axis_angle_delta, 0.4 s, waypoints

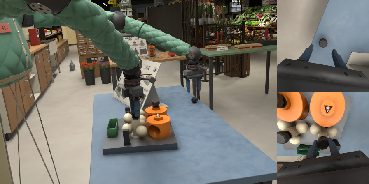R 693 -68 958, 0 0 -100, 49 -87 0, 34. L 970 440 904, 0 0 -100, -89 -46 0, 62. Base. Camera 870 -1137 1354, -14 95 -27, 99 12 -8

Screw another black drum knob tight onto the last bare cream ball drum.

right position: -0.1 0.1 -0.3; rotation: 0.00 0.00 -1.00 50.9; gripper: 0.0
left position: 0.0 0.0 0.0
base: 0.0 0.0 0.0
